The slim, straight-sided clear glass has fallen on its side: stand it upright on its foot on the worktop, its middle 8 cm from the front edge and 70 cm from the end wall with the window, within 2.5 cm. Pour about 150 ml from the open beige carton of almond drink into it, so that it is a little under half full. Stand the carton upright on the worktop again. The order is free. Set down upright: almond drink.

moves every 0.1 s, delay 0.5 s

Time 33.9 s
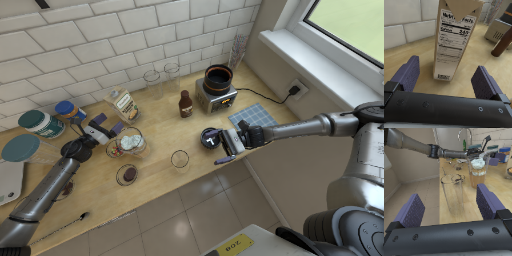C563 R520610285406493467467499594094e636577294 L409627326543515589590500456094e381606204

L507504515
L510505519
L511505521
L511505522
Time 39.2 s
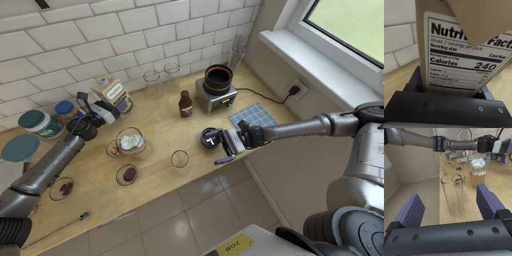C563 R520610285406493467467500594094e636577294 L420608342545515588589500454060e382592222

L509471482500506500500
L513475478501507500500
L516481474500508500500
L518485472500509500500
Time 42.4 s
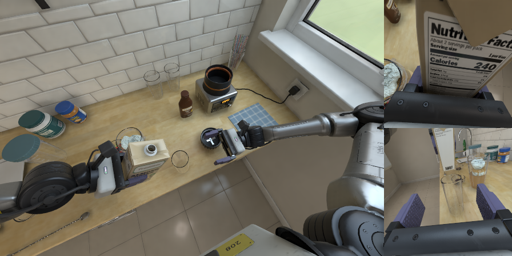C563 R520611285406493467467499594094e636577295 L465598267566569530541501409060e382523207

L501512501496500511500e522490521
L500511500495500510500e520492519
L500509499496500509500e518493517
L500507499497500508500
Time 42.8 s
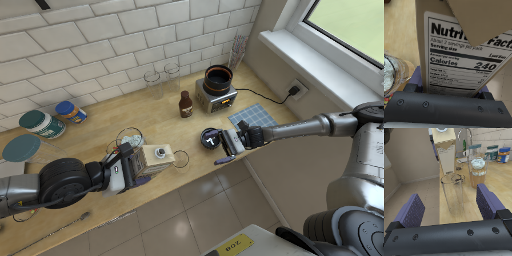C563 R520611285406493467467499594094e636578294 L465605267553581524541500409060e393513217

L500505499497500506500e512497509
L499503500498500504500e503502504
L500501500499500502500e498505502
L500500500
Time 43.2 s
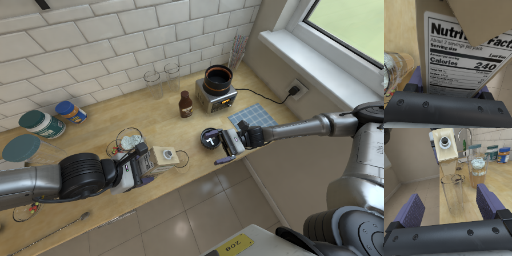C563 R520611285406493467467499594094e636577295 L465610267540590518541501409060e402508226

hold
L499499500500500501500
hold
hold
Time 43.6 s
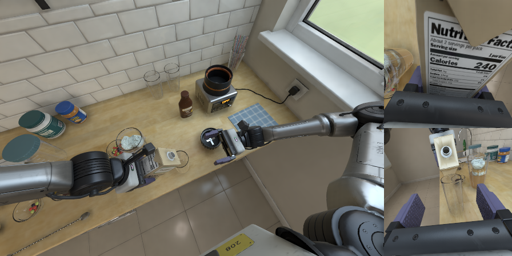C563 R520611285406493467467499594094e636577294 L465612267534593516541500409060e405508229

L499499499499500502500e499502500
L498499498498500505500e499503501
L498497498497500506500
L498495499497500505500e500501499
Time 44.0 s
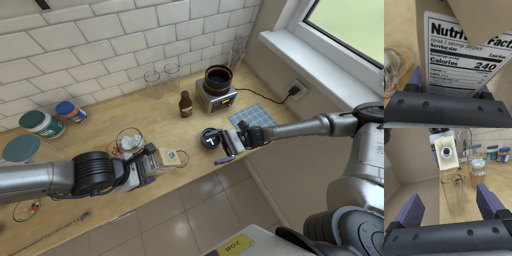C563 R520611285406493467467499594094e636577294 L465613267533593516541501409060e405508229

L497495499498500505500e498502498
L497495499498500505500
L498495499497500506500e501501500
L499495500497500506500
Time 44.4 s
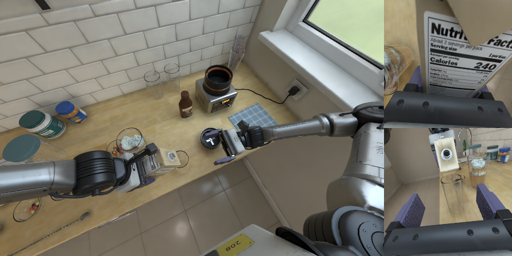C563 R520611285406493467467499594094e636578294 L465613266528595513541500409060e405508230

L499496499498500505500e501501502
L499495499498500505500e500502502
L498495499498500506500e500502502
L498495500498500505500
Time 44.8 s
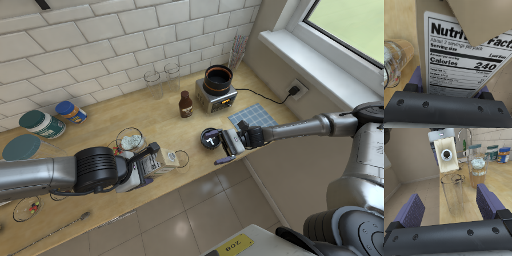C563 R520611285406493467467500594094e636578294 L463611266520598509541500409060e405509229

L499497500498500503500
hold
hold
hold
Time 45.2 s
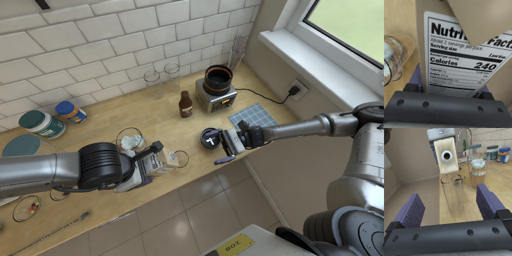C563 R520611285406493467467499594094e636577294 L463609265511599506541500409060e406509230

L500498500500500501500e496504499
L499497500
L499497500499500502500e495506500
L499496500499500502500
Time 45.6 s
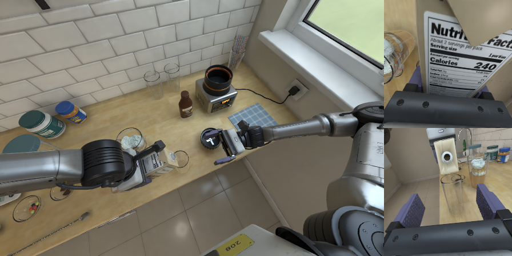C563 R520611285406493467467499594094e636577294 L463609265509600504541500409060e406509231

Le497503501
hold
hold
hold
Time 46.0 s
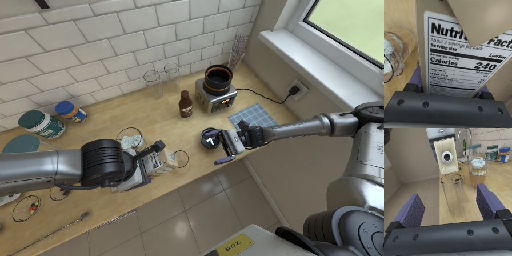C563 R520611285406493467467500594094e636577294 L463608265507600503541500409060e405510231

L500498500500500501500e499503500
L499497500499500502500
L499497500499500502500e497506500
L499497500500500502500
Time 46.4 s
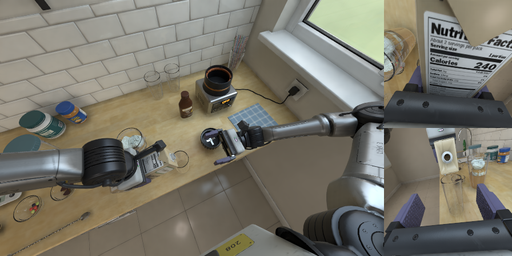C563 R520611285406493467467499594094e636578295 L462608265506600503541500409060e404512231

Le497504501
L500498500
hold
hold
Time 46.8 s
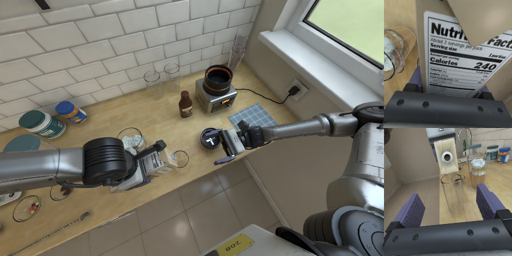C563 R520611285406493467467500594094e636578294 L462607265504600502541500409060e403513232

hold
hold
hold
hold
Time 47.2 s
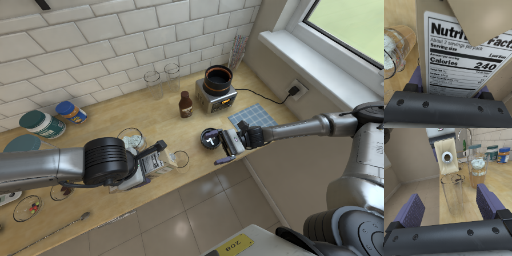C563 R520611285406493467467499594094e636578294 L462607265503600502541501409059e402514232

hold
hold
hold
hold
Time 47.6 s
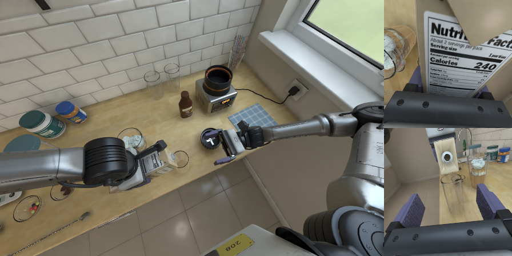C563 R520611285406493467467499594094e636578295 L462607265503600502541501409059e402514232

L500498500499500501500
L500497500499500502500
L500497500499500502500
L499497499499500502500
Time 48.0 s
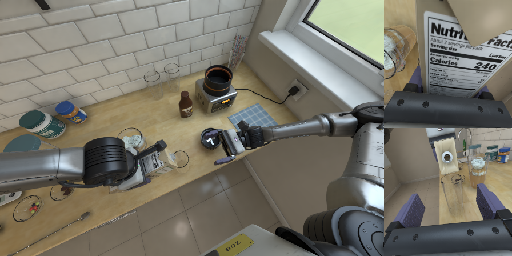C563 R520611285406493467467499594094e636578295 L462607265503600502541501409059e402514232

hold
hold
hold
hold
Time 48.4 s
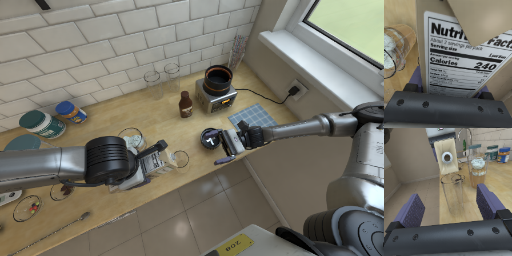C563 R520611285406493467467499594094e636578295 L462607265500600500541500409059e403513232

hold
hold
hold
hold
